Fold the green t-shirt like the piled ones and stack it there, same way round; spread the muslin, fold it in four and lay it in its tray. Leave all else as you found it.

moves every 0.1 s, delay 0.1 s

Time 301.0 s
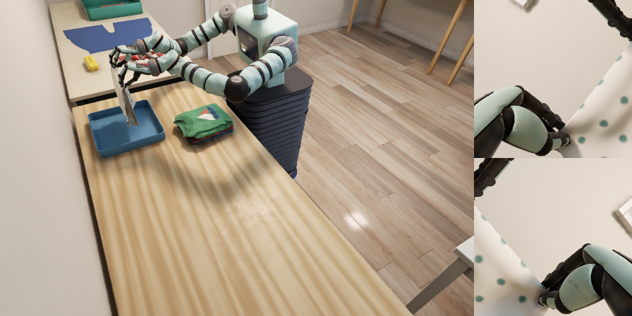C544 R375642533437570467443429459000t510529605i517541605m503543605e426661624 L393642499437570467567571522001t514471605i518458605m502459605e501634479

R494500497499499501500 L494498498499500502500
R491500496499499502500 L491499496
R487500494499499503500 L488500494499499502500
R484501493498499503500 L485501493498499503500
R481503492498499503500 L483503492498499504500
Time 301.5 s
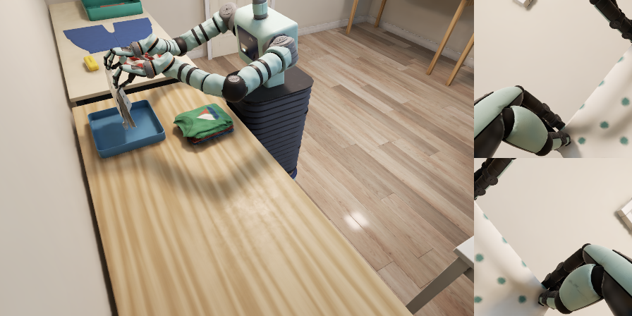C544 R369643530435567465447426459000t510529605i517541605m503543605e426659622 L387643495435567465564574521001t514471605i518458605m502459605e498635482

R480504490498499504500e497490493 L482504491498499504500
R481505490498499504500 L481505491498499504500
R481505491497499504500 L482505491498500504500
R482506492497499504500 L483506491498500504500e488504514
R484506492498500504500 L484507491497499504500e488503515
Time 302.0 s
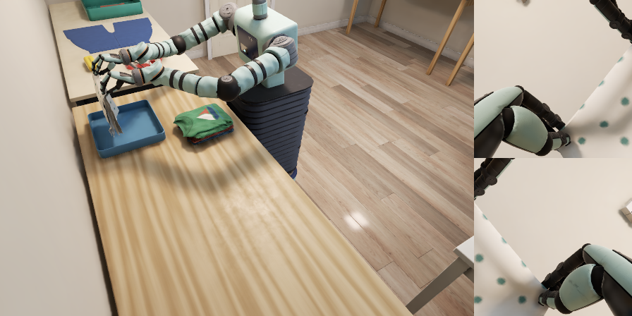C544 R357647523431561461453421462000t510529605i517541605m503543605e425655618 L376647489431561462559579519001t514471605i518458605m502458605e492637488

R484508492498500504500 L485508492497500505500
R484510492497500504500 L484509492498500505500
R485511492497500505500 L485511491498500504500
R487512493498500504500 L488512493498500504500
R492512496498500503500 L492512495498500503500
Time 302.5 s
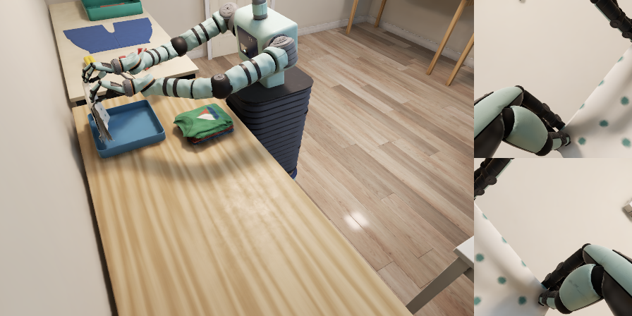C544 R347653518426554458459416465000t510529605i517541605m503543605e429653608 L367653484426554459552584516001t514471605i518458605m502458605e485641497

R497512499 L497512498499500502500
R503511502500500500500 L503511501
R507510504501500499500 L507510503500500499500
R509509506501500499500 L509509505501500498500
R511508507501500498500 L511509506501500498500
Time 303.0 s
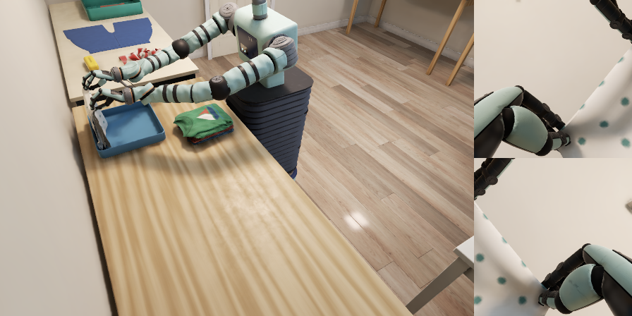C544 R348661518426553458459416465000t510529605i517541605m503543605e431657608 L367660485426554459552584516001t514471605i518458605m502458605e486645499

R512508507501500497500 L511508506501500498500
R512506507502500497500 L512506506501500497500e505502494
R512505507502500497500 L513505507502500497500e506501492
R514504508502500497500 L514505508502500497500e506502492
R515505509502500496500 L515505508502500496500
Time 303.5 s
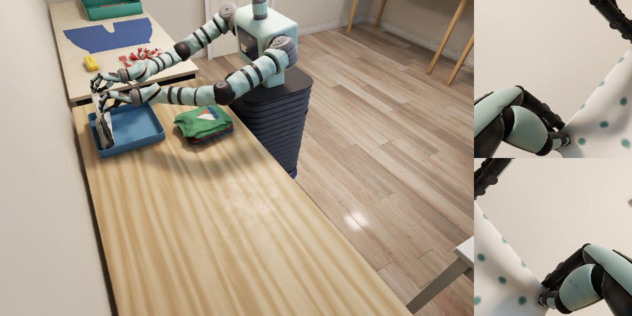C544 R354665522430559460454420462000t510529605i517541605m503543605e430663615 L373665488429559460556580518001t514471605i518458605m502458605e490648493

R515504509502500496500 L515504508502500495500
R515505508502500496500e499504511 L515505508503500495500
R514506508502500495500e499504511 L515506508503500496500
R514507508503500495500 L514508508502500496500
R515509508503500495500 L514509508502500495500
